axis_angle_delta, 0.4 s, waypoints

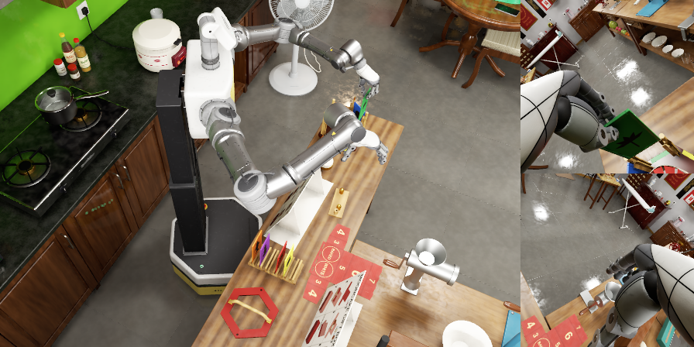R 559 -400 643, 0 0 -100, 100 0 0, 104, tips 9 -10 133, 25 112 135, 6 113 135, -11 113 131. L 742 199 340, 6 -1 -100, -83 56 -6, 0, tips 17 -41 134, 26 -57 135, 7 -56 135, -11 -47 60. Base. Camera 157 -1397 1898, 4 60 -80, 100 -5 1

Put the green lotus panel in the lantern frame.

right position: -0.1 -0.1 0.0; rotation: -0.03 -0.99 0.14 0.1; thumb: 0.0 0.0 0.0; index: 0.0 0.0 0.0
left position: 0.0 0.0 -0.9; rotation: 0.31 -0.95 0.04 0.3; thumb: -0.4 -1.6 -0.6; index: -0.2 0.7 -0.3; middle: -0.1 0.8 -0.4; ring: 0.0 0.1 0.0
base: 0.0 0.0 0.0
